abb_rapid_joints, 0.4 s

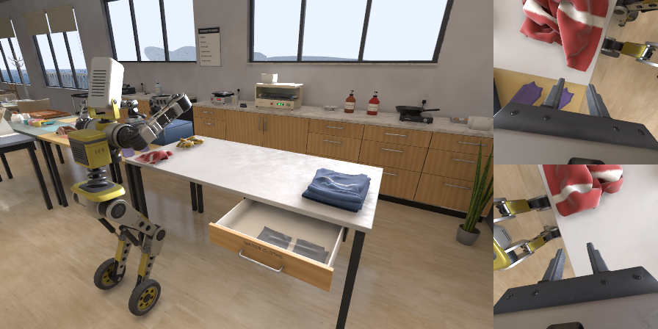R joints 122 19 -101 104 -60 84 -9, 360 -19 1023, 0 0 -100, 100 0 0, 42. L joints 116 58 -100 121 -72 94 -28, 361 220 992, 0 0 -100, -100 0 0, 42. Torso joints 350. Base. Camera -694 -1298 1448, 80 48 -37, 51 -86 1
T_ROB_R: MoveAbsJ [122.5,18.7,-101.0,104.0,-60.2,83.5,-9.5], vmax, fine, tool0;
T_ROB_R: g_MoveTo 41.9;
T_ROB_L: MoveAbsJ [115.8,58.0,-99.8,120.5,-72.3,93.7,-28.0], vmax, fine, tool0;
T_ROB_L: g_MoveTo 42.2;
Set_torso [349.5];
Set_base [0.0,0.0,0.0];

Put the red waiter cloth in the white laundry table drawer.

T_ROB_L: MoveAbsJ [114.0,58.9,-100.6,122.4,-74.4,92.0,-27.3], vmax, fine, tool0;
